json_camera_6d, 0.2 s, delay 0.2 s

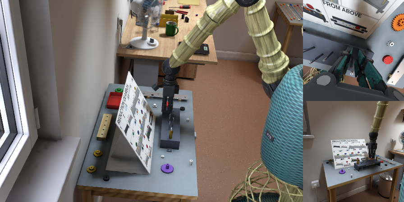R 78 33 1814, -6 83 55, 6 -55 83, 18. Camera 1123, 7 -83 -55
{"arm": {"position": [0.078, 0.033, 1.814], "rotation": [-0.996, -0.085, 0.015, 0.060, -0.550, 0.833], "gripper": 0.018}}

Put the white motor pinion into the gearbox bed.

{"arm": {"position": [0.077, -0.022, 1.788], "rotation": [-0.997, -0.080, 0.007, 0.050, -0.551, 0.833], "gripper": 0.029}}
